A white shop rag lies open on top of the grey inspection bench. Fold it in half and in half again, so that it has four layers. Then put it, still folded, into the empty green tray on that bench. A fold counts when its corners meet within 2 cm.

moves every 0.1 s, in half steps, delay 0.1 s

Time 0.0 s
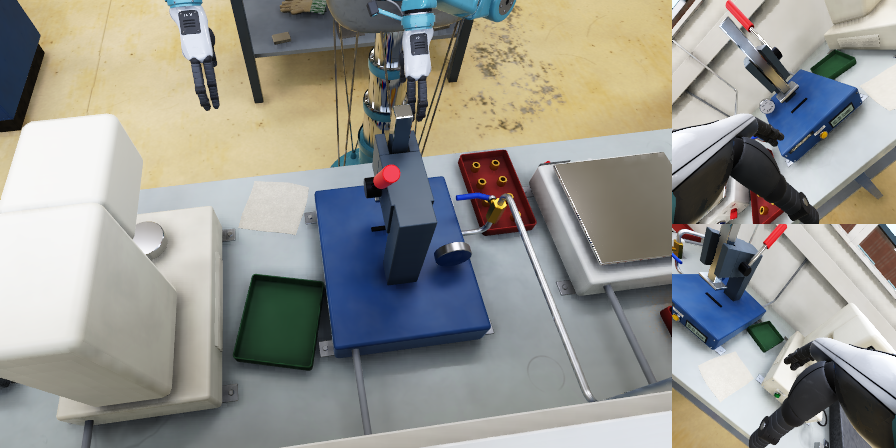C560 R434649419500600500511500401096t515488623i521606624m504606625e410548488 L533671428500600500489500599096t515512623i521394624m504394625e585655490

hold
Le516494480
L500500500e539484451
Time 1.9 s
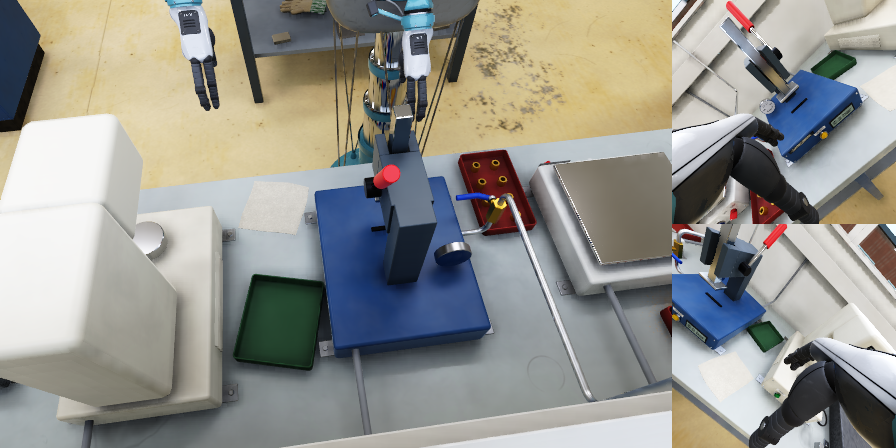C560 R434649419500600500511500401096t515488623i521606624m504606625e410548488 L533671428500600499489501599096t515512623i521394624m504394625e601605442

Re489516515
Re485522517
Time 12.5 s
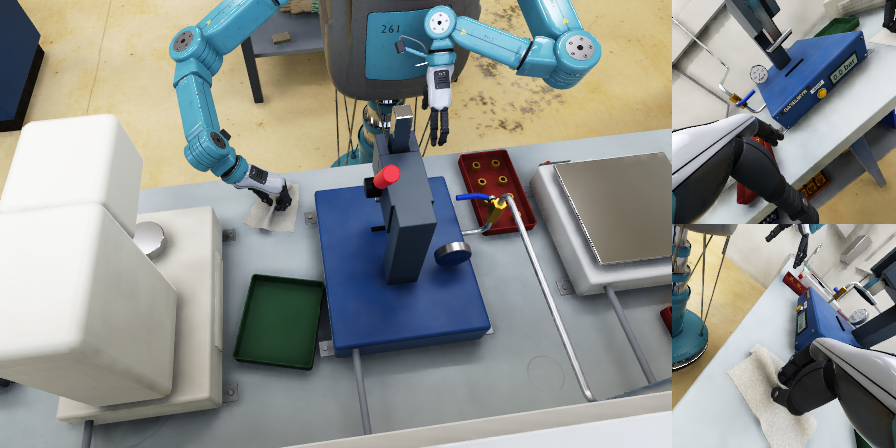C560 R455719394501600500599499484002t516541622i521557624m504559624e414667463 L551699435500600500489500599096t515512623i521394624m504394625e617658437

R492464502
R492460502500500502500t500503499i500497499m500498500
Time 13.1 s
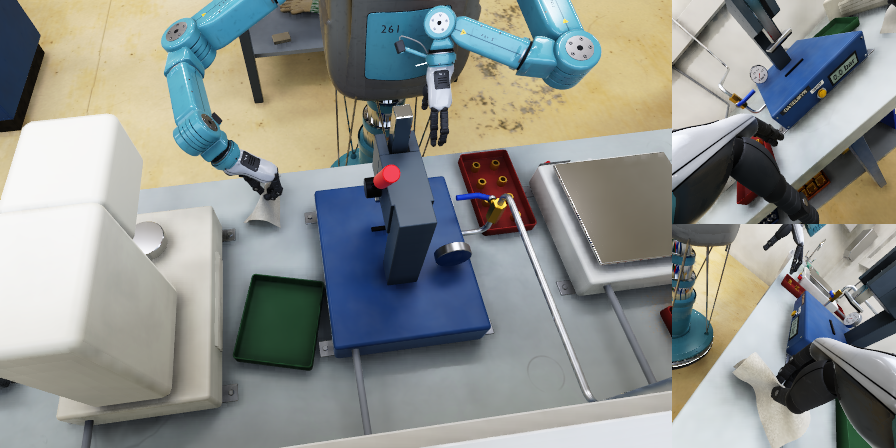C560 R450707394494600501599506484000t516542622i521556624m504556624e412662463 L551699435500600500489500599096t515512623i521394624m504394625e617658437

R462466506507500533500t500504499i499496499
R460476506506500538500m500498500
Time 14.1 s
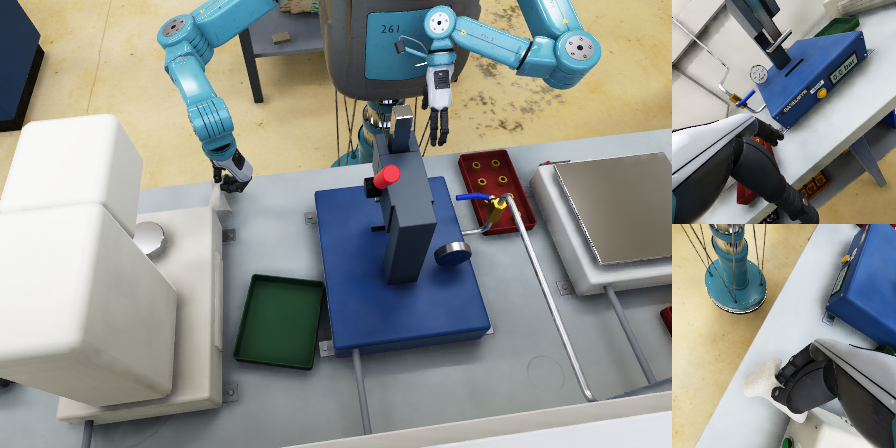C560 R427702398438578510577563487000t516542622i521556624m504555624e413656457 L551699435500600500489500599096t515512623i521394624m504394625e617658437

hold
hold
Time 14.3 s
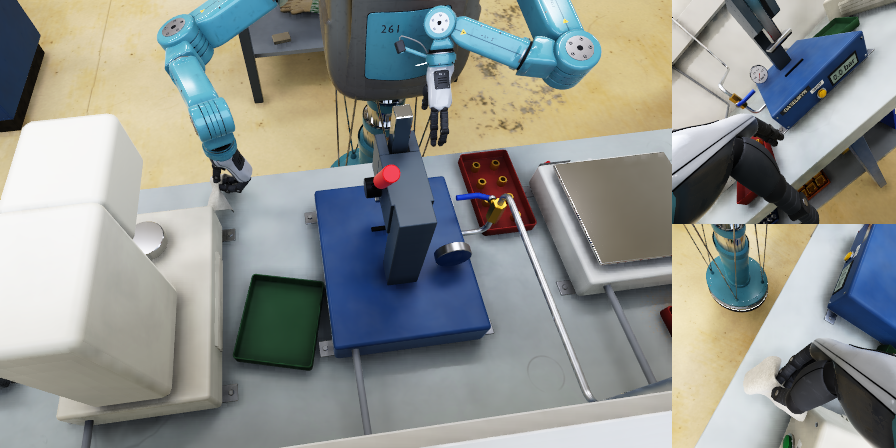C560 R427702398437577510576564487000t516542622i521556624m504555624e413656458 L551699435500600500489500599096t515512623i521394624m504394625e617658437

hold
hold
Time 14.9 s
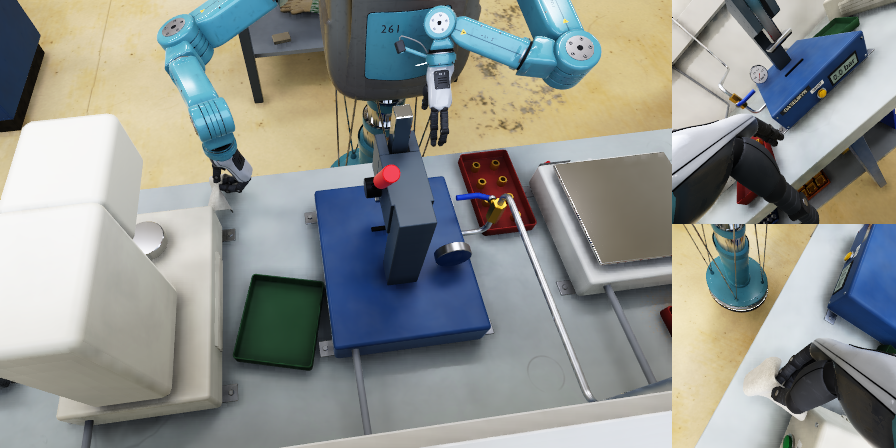C560 R427702398437577510576564487000t516542622i521556624m504555624e413656458 L551699435500600500489500599096t515512623i521394624m504394625e617658437

hold
hold
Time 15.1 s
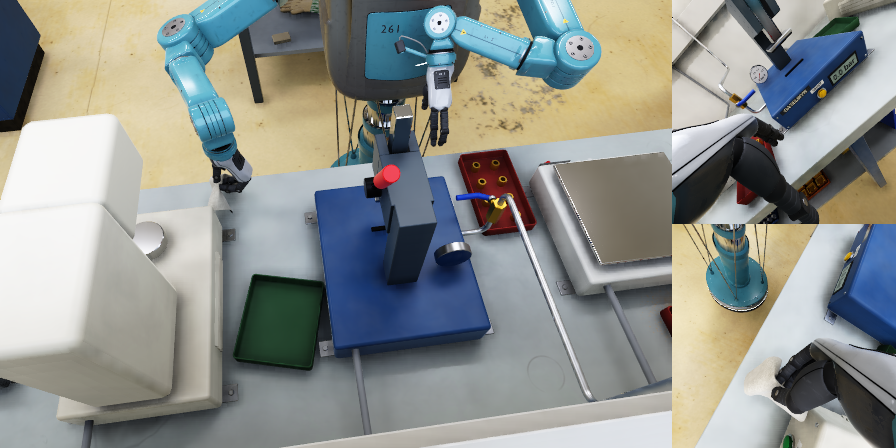C560 R427702398437577510576564487000t516542622i521556624m504555624e413656458 L551699435500600500489500599096t515512623i521394624m504394625e617658437

hold
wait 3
R518508496
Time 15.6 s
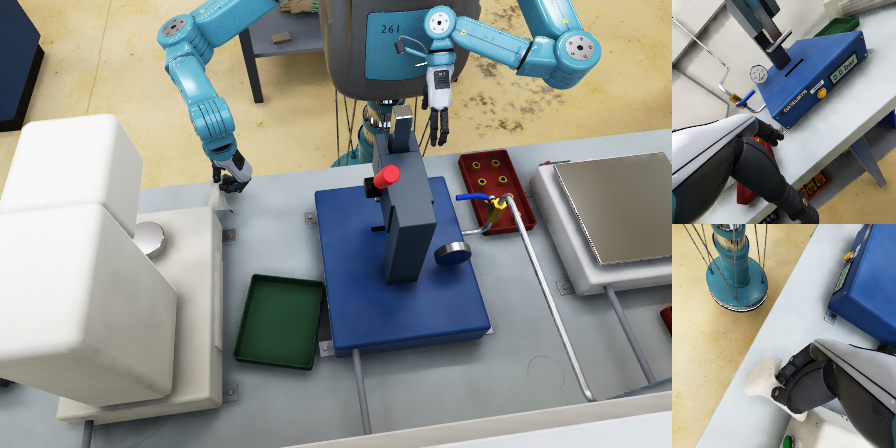C560 R427702398437577510576564487000t516542622i521556624m504555624e413656458 L551699435500600500489500599096t515512623i521394624m504394625e617658437

R538516494
R547520492
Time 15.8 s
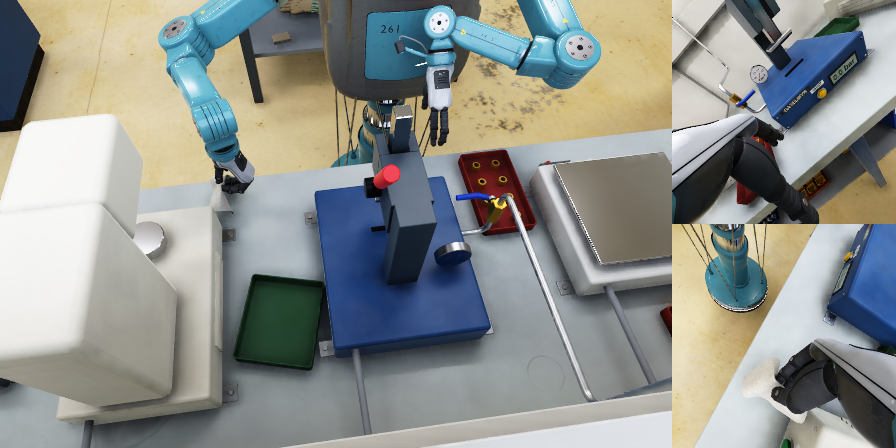C560 R429703397437577510576564487000t516541622i521556624m504555624e413657457 L551699435500600500489500599096t515512623i521394624m504394625e617658437

R547522492
R549522492
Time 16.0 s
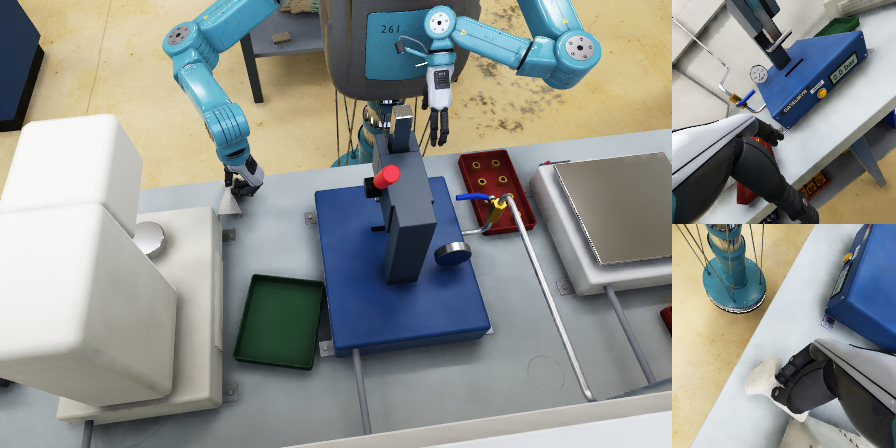C560 R434705397437577510576564487000t516541622i521556624m504555624e415659455 L551699435500600500489500599096t515512623i521394624m504394625e617658437

R551522492
R551522492
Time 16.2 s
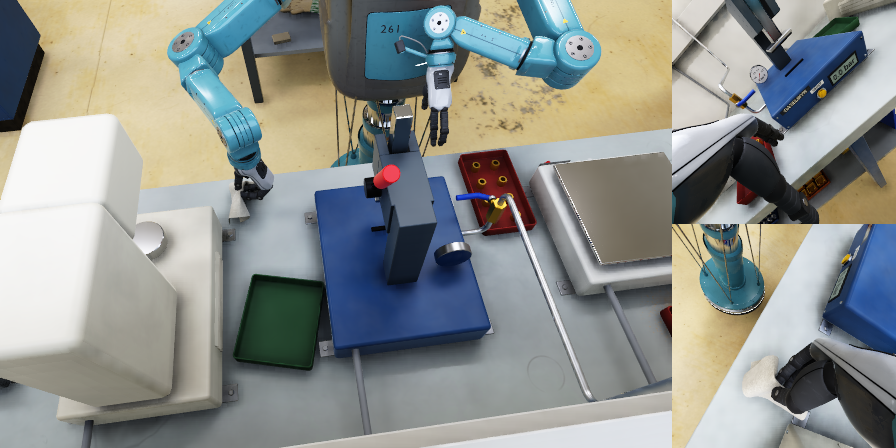C560 R440707396437577510576564487000t516541622i521556624m504555624e418661453 L551699435500600500489500599096t515512623i521394624m504394625e617658437

R551524492
R547524492
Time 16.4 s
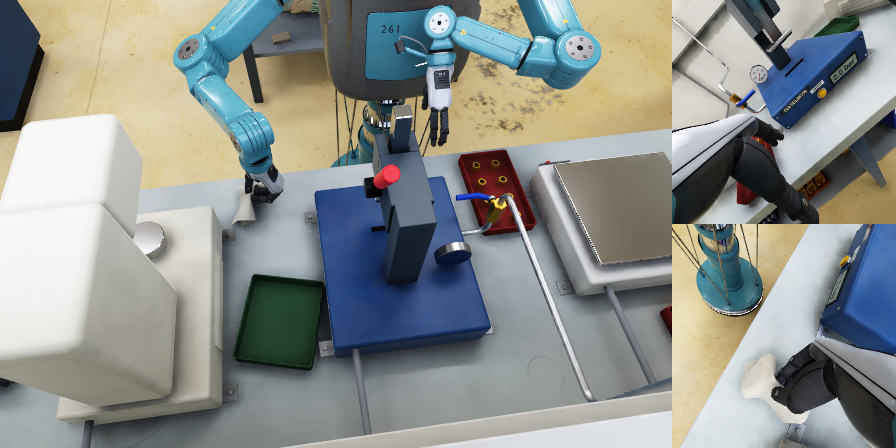C560 R445710395437577510576564487000t516541622i521556624m504555624e420663450 L551699435500600500489500599096t515512623i521394624m504394625e617658437

R544526493
R540524494
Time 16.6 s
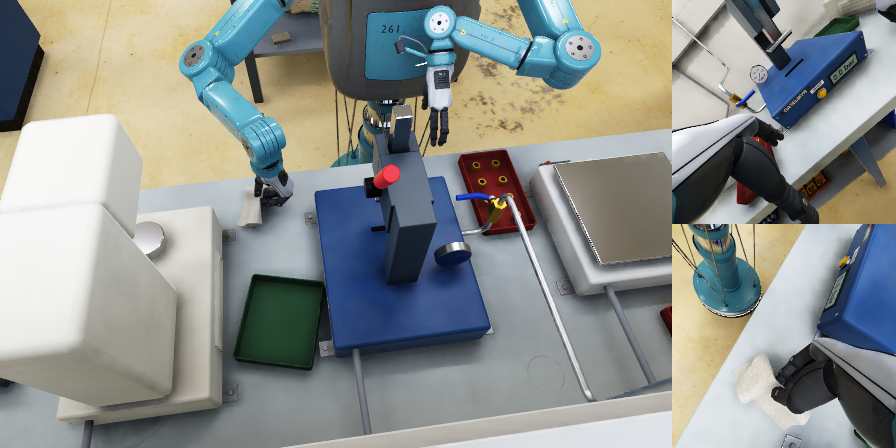C560 R450712394437577510576564487000t516541622i521556624m504555624e423666448 L551699435500600500489500599096t515512623i521394624m504394625e617658437

R532520496t500505499
R518512498t500501499i500499499m500502500
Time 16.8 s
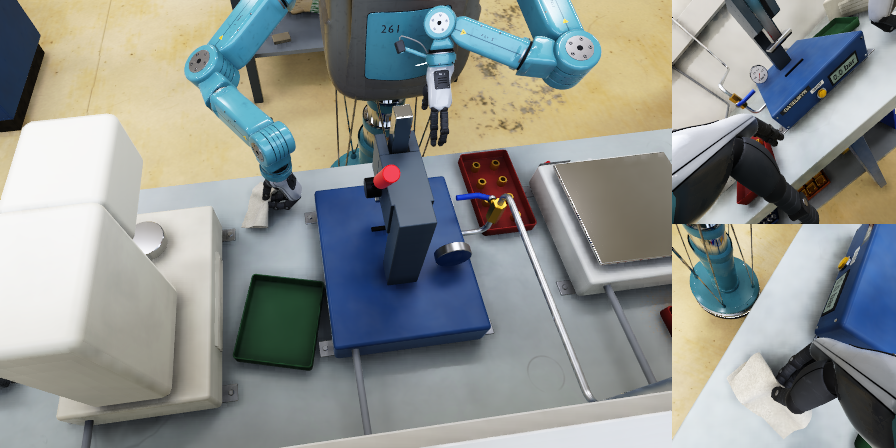C560 R454715393437577510576564487000t516541622i521556624m504555624e426668447 L551699435500600500489500599096t515512623i521394624m504394625e617658437

Rt500493501i500505500m500507501
R500500500t499487502i500509501m500510501
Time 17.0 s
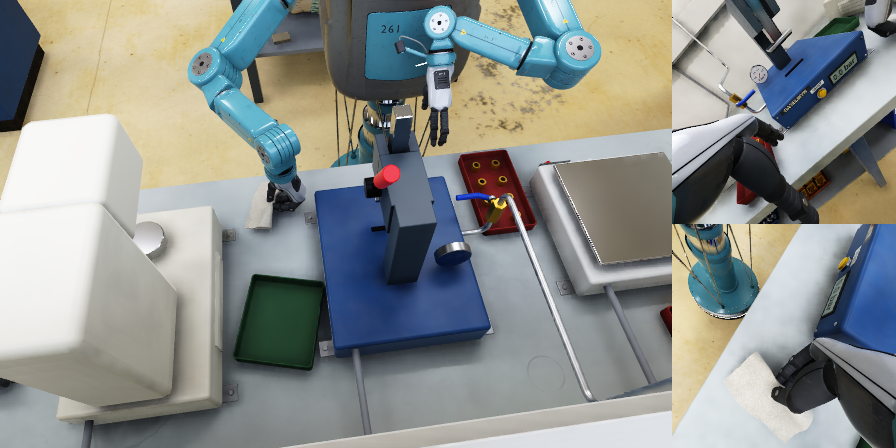C560 R455716393437577510576564487000t516541622i521556624m504556624e427669446 L551699435500600500489500599096t515512623i521394624m504394625e617658437

Rt499487502
Rt500492501
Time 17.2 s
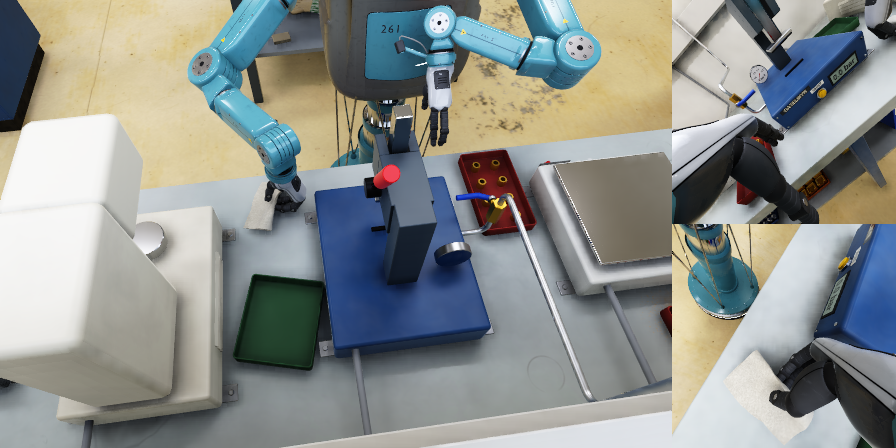C560 R455716393437577510576564487014t515533624i521562625m504563625e427669446 L551699435500600500489500599096t515512623i521394624m504394625e617658437

Rt500497500
R500500500
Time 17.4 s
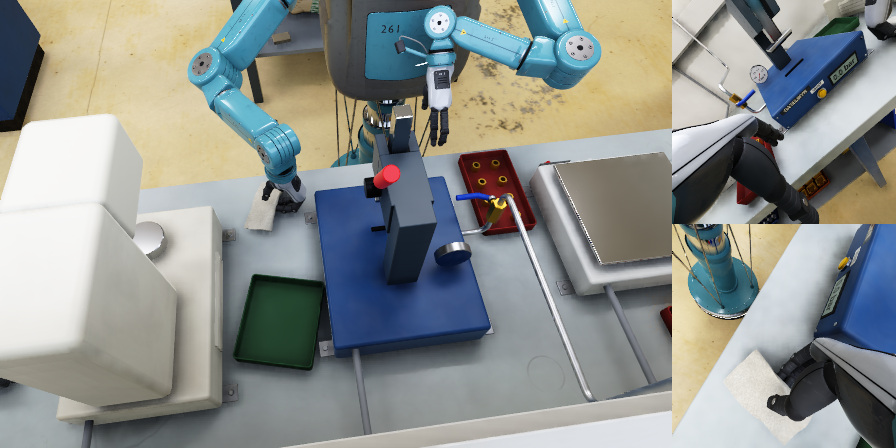C560 R455716393437577510576564487021t515529624i521565625m504565625e427669446 L551699435500600500489500599096t515512623i521394624m504394625e617658437

R500498500t500498500i500502500m500502500
R502482498498508488500t500492500i500508500m500508500
R502466498495518476500t500489500i500511500m500511500
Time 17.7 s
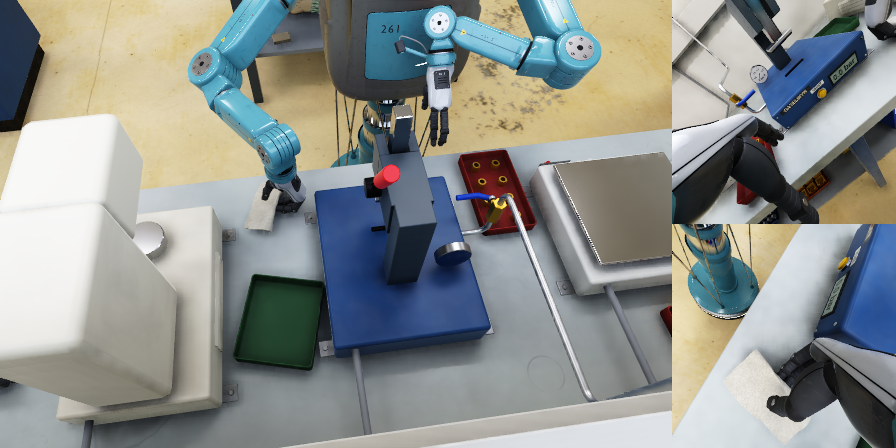C560 R455716393437577510576564487022t515528624i521565625m504566625e427669446 L551699435500600500489500599096t515512623i521394624m504394625e617658437

R498466498495526475500
R494476499496530478500
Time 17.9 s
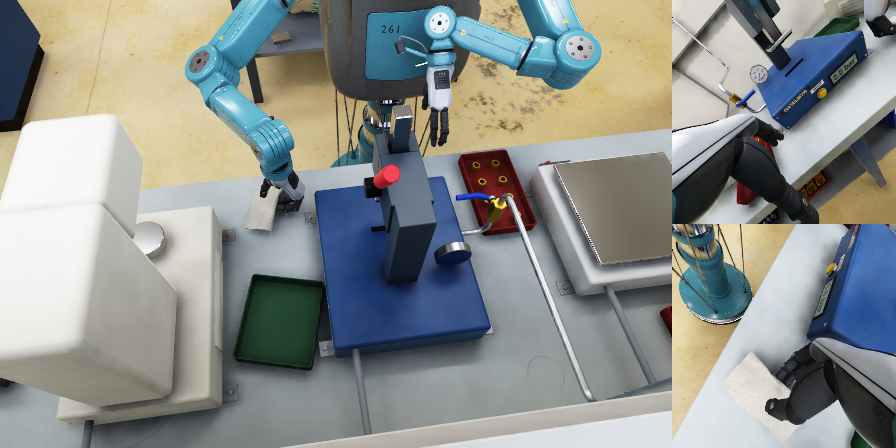C560 R456713393444582512580557482035t515522624i521572625m504572625e425668447 L551699435500600500489500599096t515512623i521394624m504394625e617658437

R492484500494534483500
R488488500493536487500
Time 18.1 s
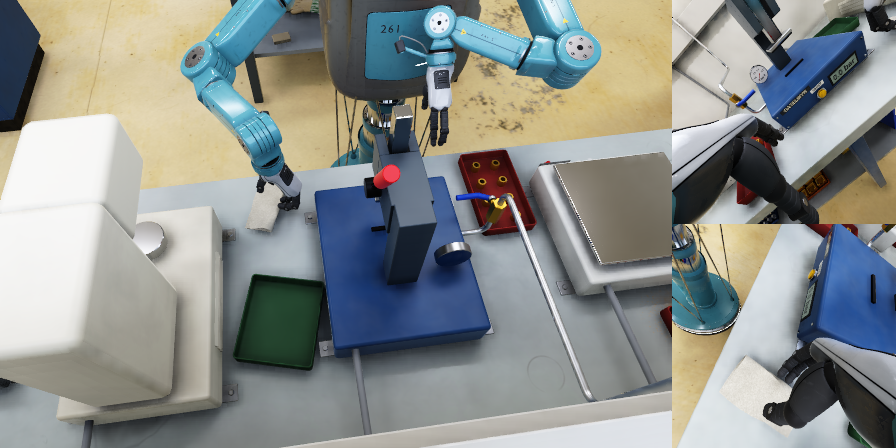C560 R456710393453586516582550472043t515518624i521576625m504576625e423667449 L551699435500600500489500599096t515512623i521394624m504394625e617658437

R488490500493536487500
R486490501493536487500e473488528
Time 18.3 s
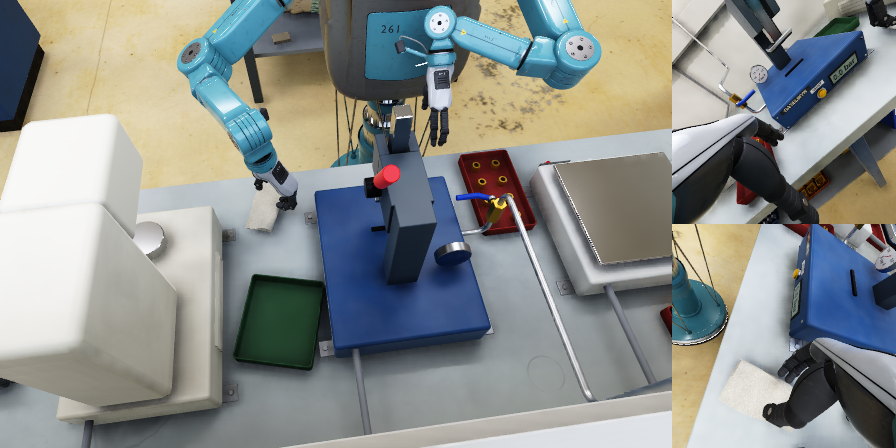C560 R455709393459589520580545460044t515517624i521576625m504577625e421666452 L551699435500600500489500599096t515512623i521394624m504394625e617658437

R486492503492536489500e473486528
R486492503492536489500e474488532
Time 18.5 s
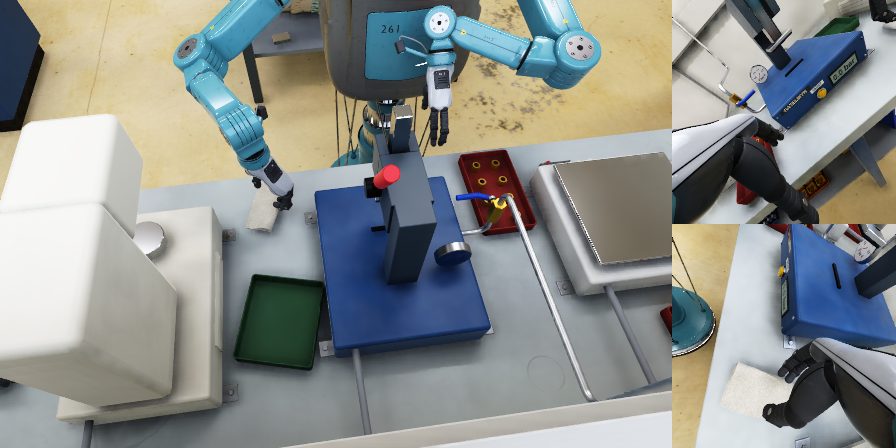C560 R454708393466591523576541449044t515517624i521576625m504577625e418665455 L551699435500600500489500599096t515512623i521394624m504394625e617658437

R488492502492536489500e476488532
R488494500490536490500
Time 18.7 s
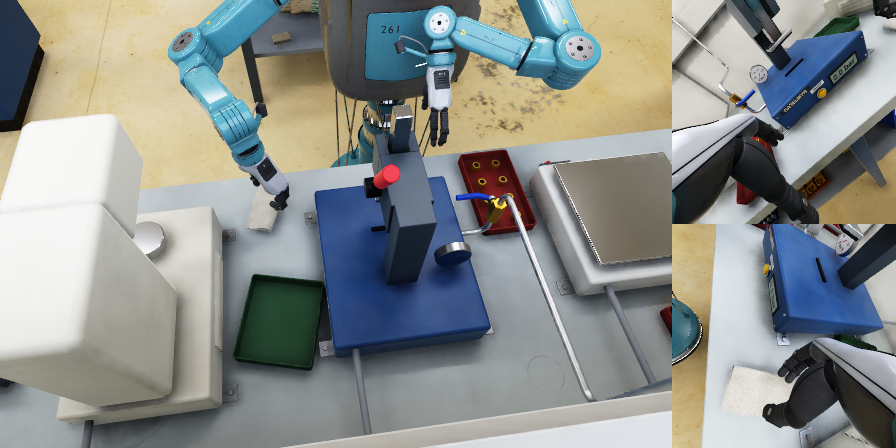C560 R453707394473593524570536438044t515517624i521576625m504577625e415664458 L551699435500600500489500599096t515512623i521394624m504394625e617658437

R486494501490536492500
R486494503490536492500
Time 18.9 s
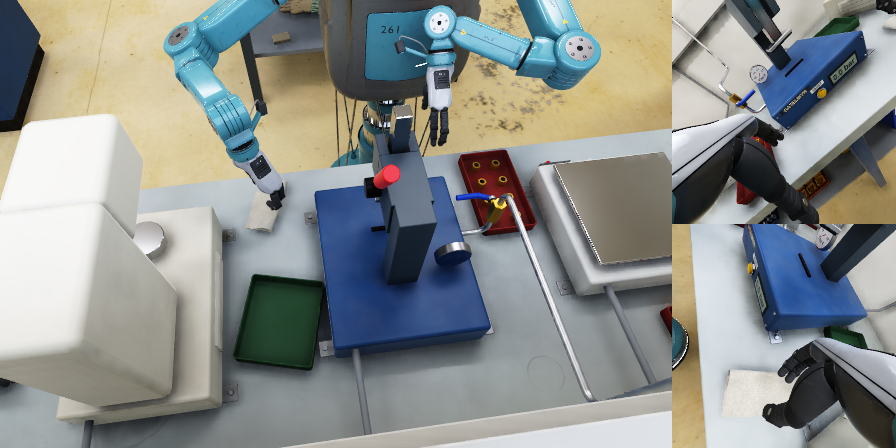C560 R452706394479595524562531428044t515517624i521576625m504577625e413662461 L551699435500600500489500599096t515512623i521394624m504394625e617658437

R487494505491536494500
R487494505489536494500
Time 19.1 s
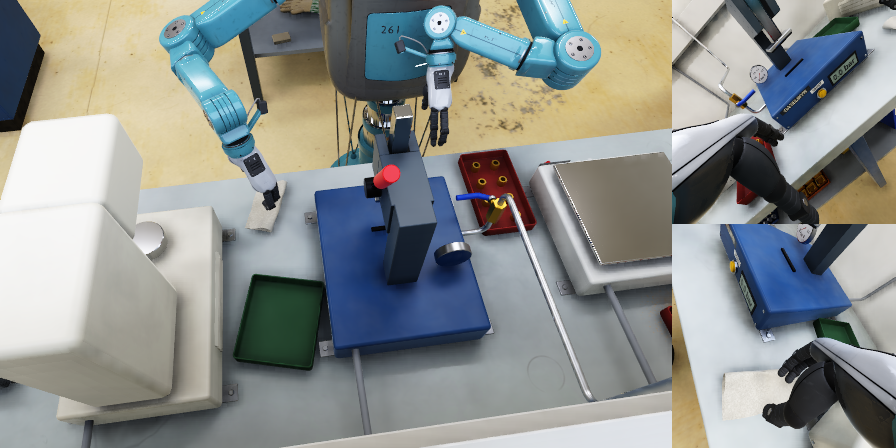C560 R450706394485596523553527419044t515517624i521576625m504577625e411661465 L551699435500600500489500599096t515512623i521394624m504394625e617658437

R486494503489536494500
R488494502489536494500
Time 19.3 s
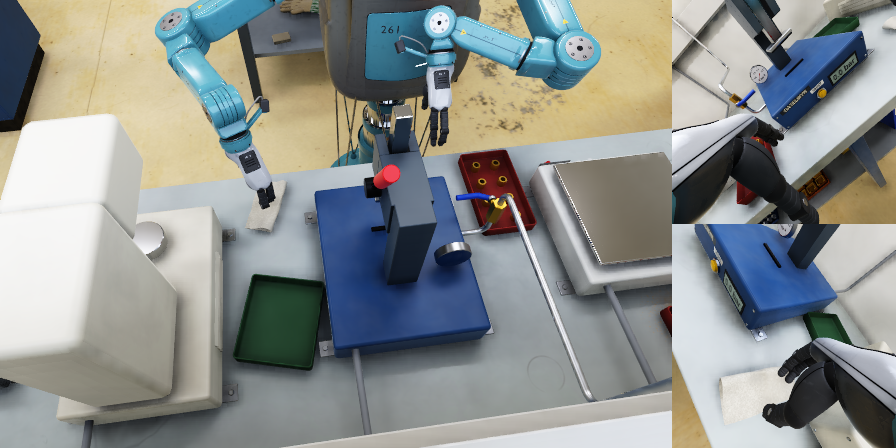C560 R449705395490597521542523412044t515517624i521576625m504577625e408658468 L551699435500600500489500599096t515512623i521394624m504394625e617658437

R489494504489536496500
R489494504487538498500
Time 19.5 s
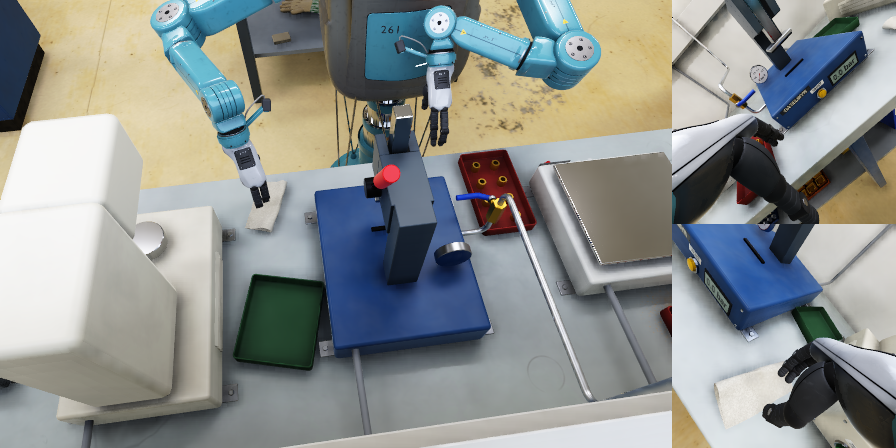C560 R448705395495598518530518407044t515517624i521576625m504577625e406655471 L551699435500600500489500599096t515512623i521394624m504394625e617658437

R489496504487538498500
R489496504487536498500
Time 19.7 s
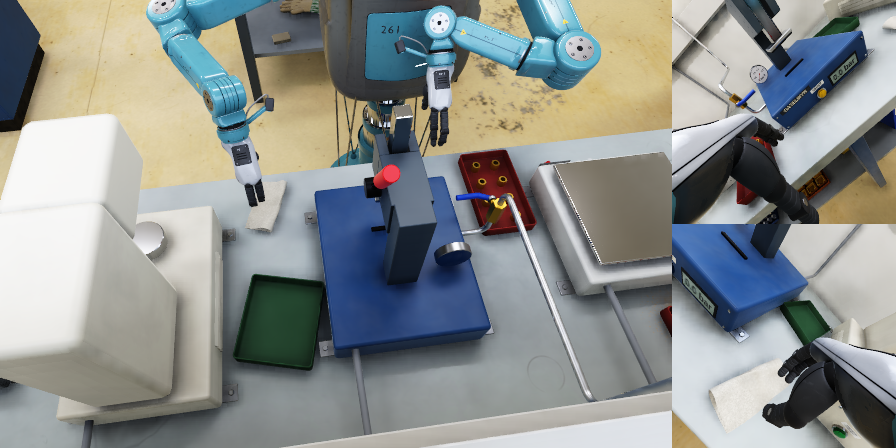C560 R447704395497599514517514403044t515517624i521576625m504577625e405652474 L551699435500600500489500599096t515512623i521394624m504394625e617658437

R489494504487536498500
R489494504488536500500
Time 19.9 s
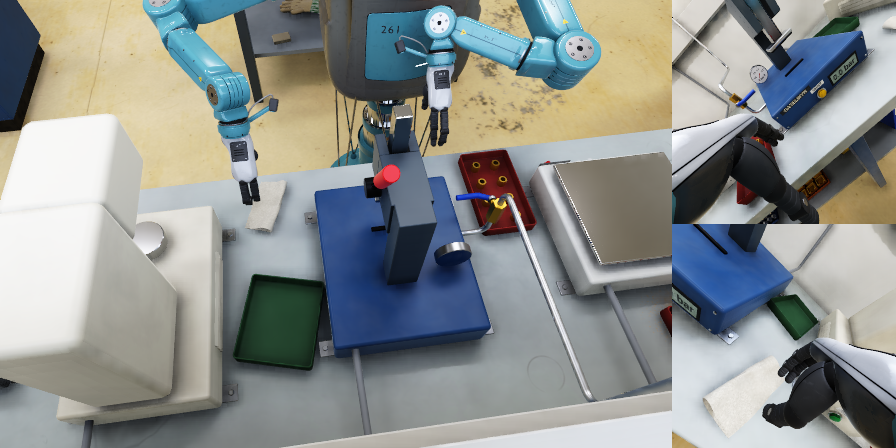C560 R446704395499600509504509401044t515517624i521576625m504577625e404649475 L551699435500600500489500599096t515512623i521394624m504394625e617658437

R489494504488536500500
R491496504488534502500
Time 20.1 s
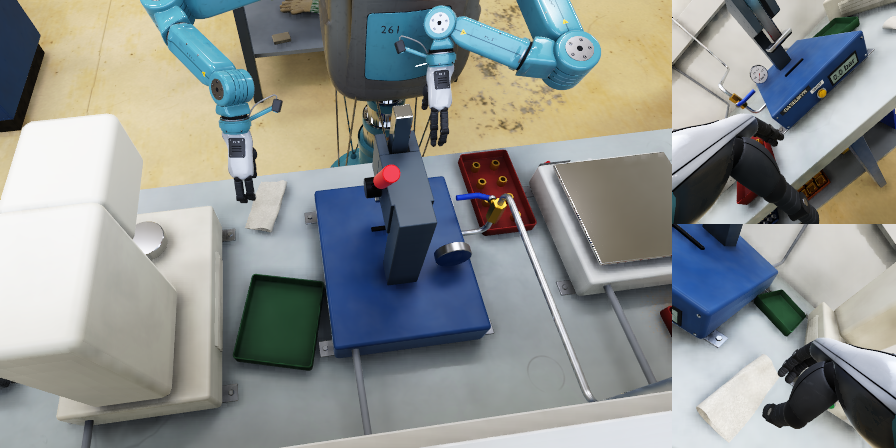C560 R445703396500600505491505401044t515517624i521576625m504577625e403646477 L551699435500600500489500599096t515512623i521394624m504394625e617658437

R494496501492522502500
R498498500498510500500
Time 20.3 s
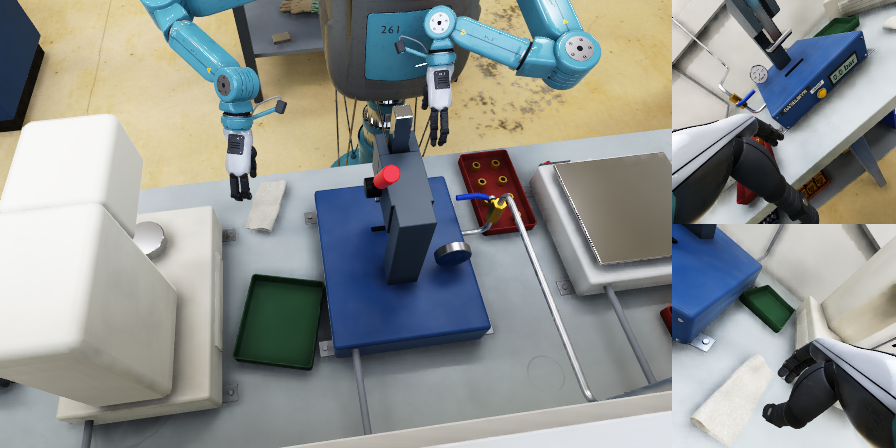C560 R444702396500600500479500402044t515517624i521576625m504577625e403646477 L551699435500600500489500599096t515512623i521394624m504394625e617658437

hold
hold
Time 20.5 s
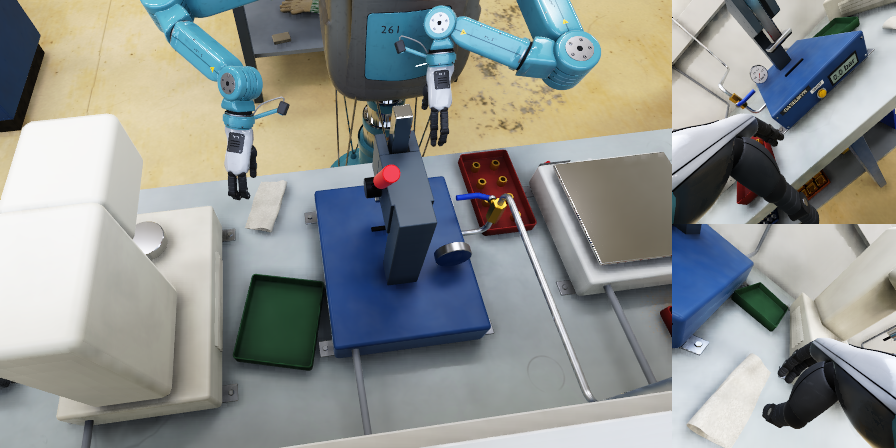C560 R443702396500600499475499403044t515517624i521576625m504577625e403646477 L551699435500600500489500599096t515512623i521394624m504394625e617658437

R513524493500496500500
R526546487500494500500
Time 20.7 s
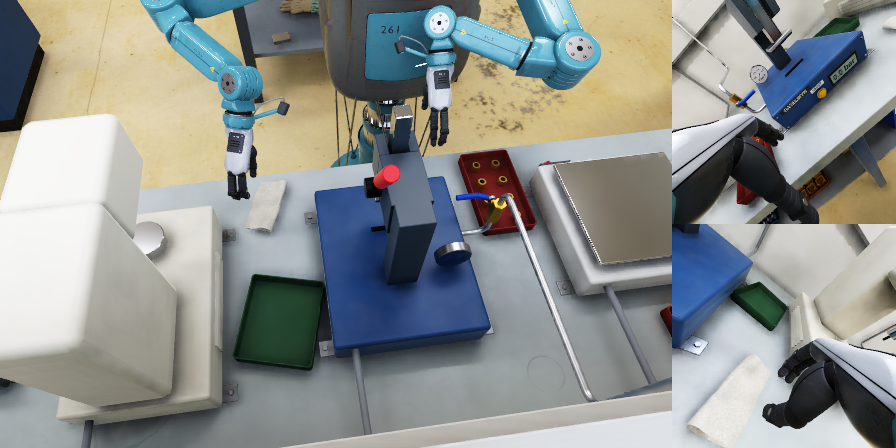C560 R443702396500600499474499403044t515517624i521576625m504577625e403646477 L551699435500600500489500599096t515512623i521394624m504394625e617658437

R528556486500494500500
R522552489500494500500
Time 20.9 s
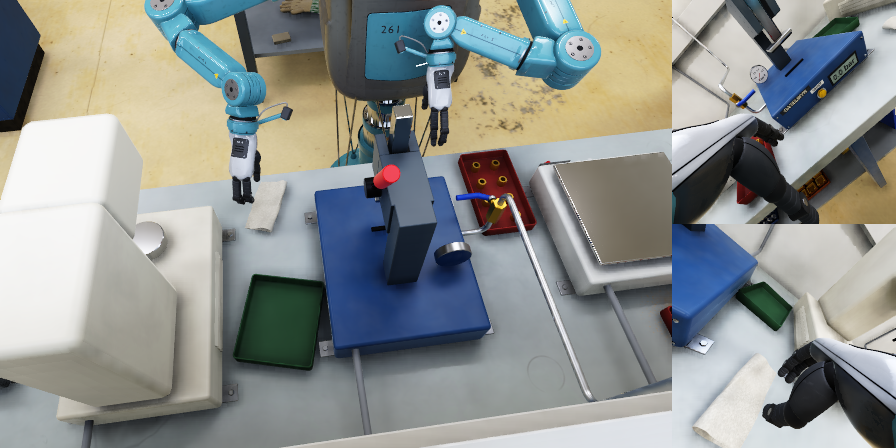C560 R446707395500600499476500403044t515517624i521576625m504577625e405653476 L551699435500600500489500599096t515512623i521394624m504394625e617658437

R515546493 L500500502
R509540496
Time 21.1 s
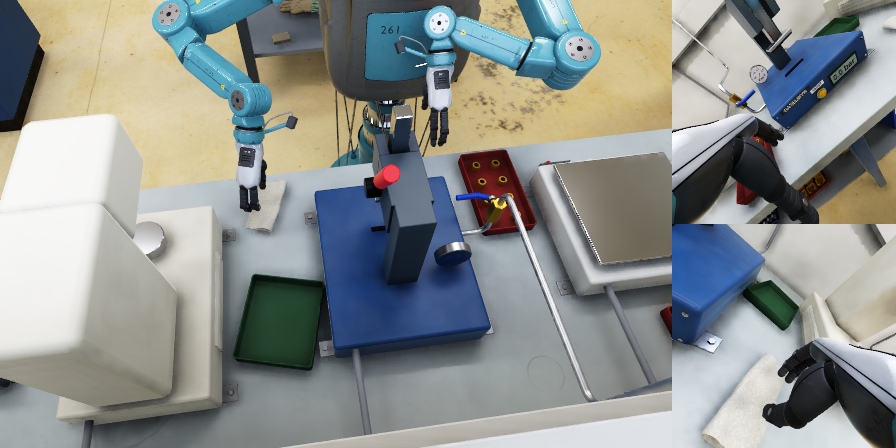C560 R448712393500600500478500402044t515517624i521576625m504577625e407659474 L551699435500600500489500599096t515512623i521394624m504394625e617658437

R504534497
R500526500
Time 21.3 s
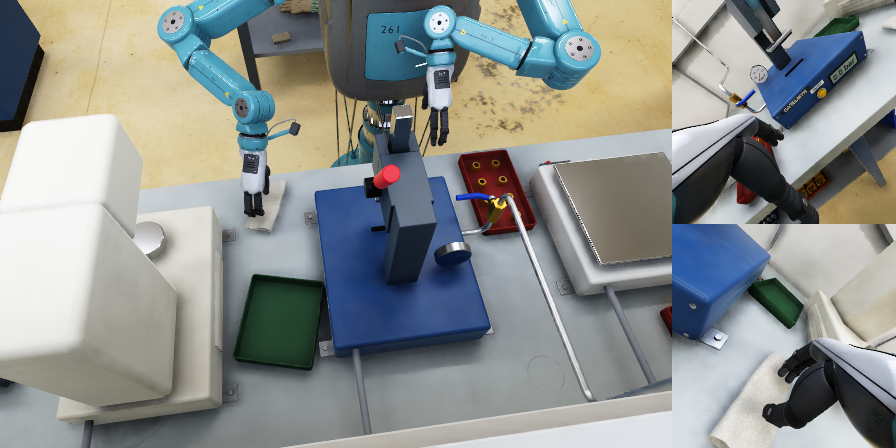C560 R449717393500600500479500402044t515517624i521576625m504577625e408663474 L551699435500600500489500599096t515512623i521394624m504394625e617658437

R498514500
hold
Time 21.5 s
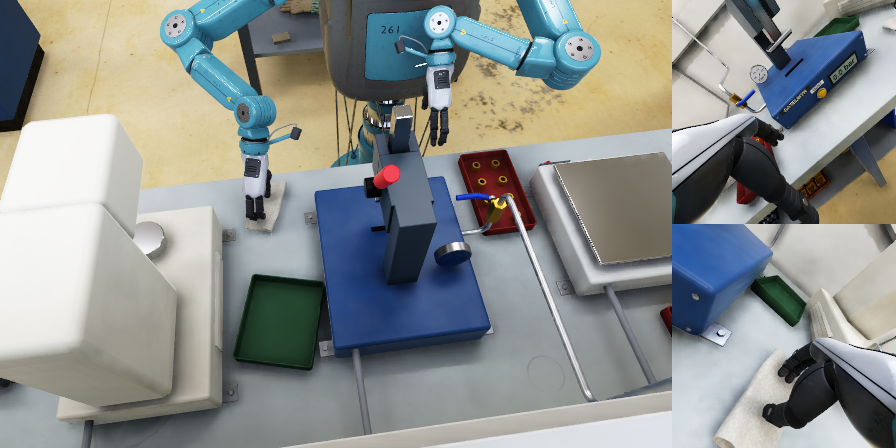C560 R449719392500600499479499402044t515517624i521576625m504576625e408664474 L551699435500600500489500599096t515512623i521394624m504394625e617658437

Rt500501500
Rt500506500i500497500m500499500
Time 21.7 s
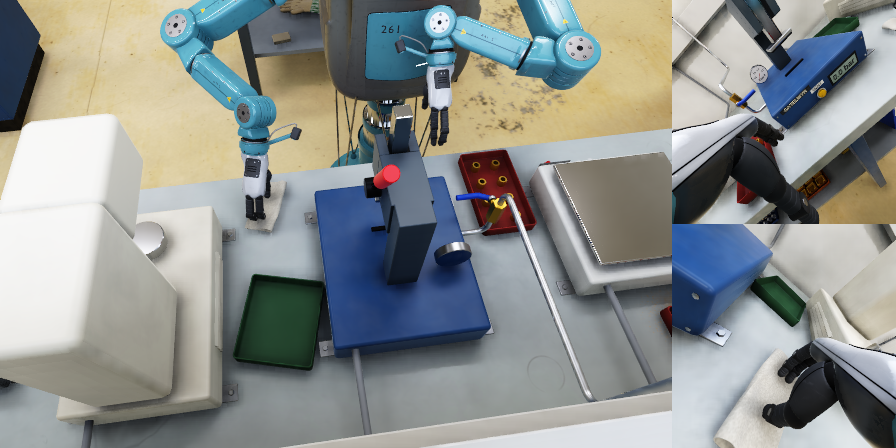C560 R449719392500600499479499402044t515517624i521576625m504576625e408664474 L551699435500600500489500599096t515512623i521394624m504394625e617658437

Rt501510499i500494499m500497500
Rt501512499i500492499
Rt501511499i500493499m500496500
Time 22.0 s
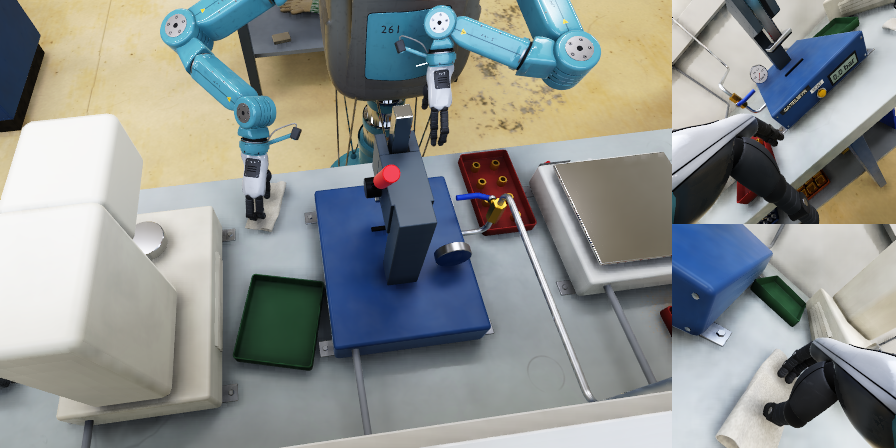C560 R449719392500600499479499402039t515521624i521574625m504575625e408664474 L551699435500600500489500599096t515512623i521394624m504394625e617658437

R500508502t500508499i500494500m500496500
Rt500506499i500495500m500496500
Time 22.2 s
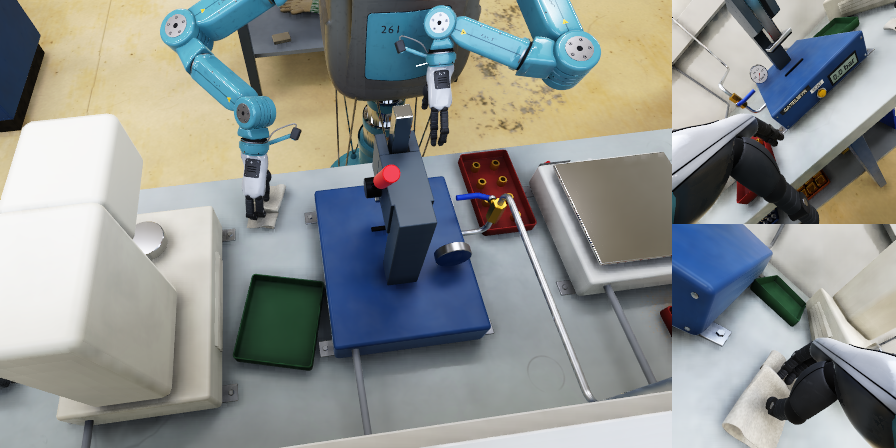C560 R449719392500600499479499402028t516528623i521569624m504573625e408664474 L551699435500600500489500599096t515512623i521394624m504394625e617658437

Rt500505499i500495499m500496500
Rt500504499i500495499m500496500
